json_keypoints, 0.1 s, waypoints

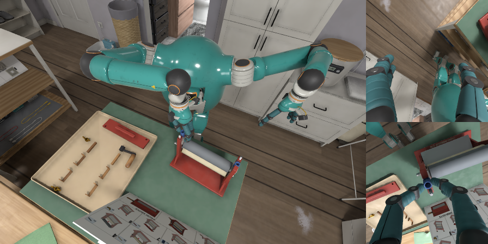R 423 26 227, 2 9 -100, 57 82 8, 22, tips 0 -13 146, 12 15 149, -12 37 147. L 240 420 182, 0 0 -100, 42 -91 0, 126, tips 0 75 145, 12 -74 147, -12 -74 147. Base. Camera 777 82 782, -58 -9 -81, -21 98 5
{"right": {"points": [420.5, 15.5, 346.3, 411.2, 8.9, 225.0, 435.2, 43.2, 228.5], "thumb": [0.0, -12.9, 145.6], "index": [11.5, 14.9, 148.8], "middle": [-11.5, 37.5, 146.7]}, "left": {"points": [240.0, 420.3, 302.0, 270.9, 353.9, 182.2, 209.0, 486.2, 181.9], "thumb": [0.0, 75.1, 145.4], "index": [11.5, -74.1, 146.5], "middle": [-11.5, -74.1, 146.5]}, "base": [0.0, 0.0, 0.000]}

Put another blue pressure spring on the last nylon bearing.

{"right": {"points": [420.0, 16.7, 340.9, 414.7, 15.5, 220.3, 430.3, 37.8, 222.4], "thumb": [0.0, -9.0, 144.2], "index": [11.5, 9.5, 147.1], "middle": [-11.5, 37.8, 146.8]}, "left": {"points": [240.3, 420.1, 302.0, 270.7, 353.9, 182.0, 209.2, 486.4, 182.1]}}
